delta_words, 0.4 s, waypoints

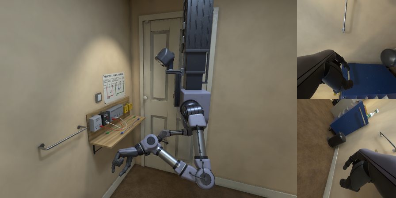R 14 855 1341, -38 90 19, -64 -11 -76, 15, tips 14 25 124, 22 67 126, 5 43 74, -11 40 66, -27 38 59. L -158 535 672, -40 66 -64, 91 22 -34, 16, tips 15 -25 124, 22 -68 126, 5 -43 74, -11 -40 66, -27 -38 59. Base. Camera 1532, 0 24 97, 100 0 0

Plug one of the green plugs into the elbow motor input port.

R away 1 tipaway 0 close 1t500500500i500501500m500500500r500500500l500500500 L away 1t500500500i500500500m500500500r500500500l500500500 B505479448
